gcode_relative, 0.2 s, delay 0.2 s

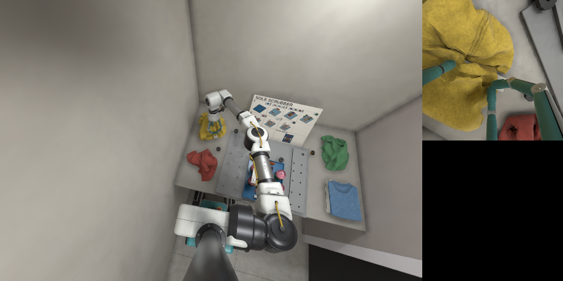R 580 72 826, -23 -9 -97, -90 -35 25, 44, tips 0 -76 200, 4 2 197, -5 1 197. Base. Camera 49 6 1902, 40 7 -92, 16 -99 0

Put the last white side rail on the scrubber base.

G91 G1 X-0.2 Y-0.2 Z3.0 A1.0 B-2.5 C-0.1 S30.3
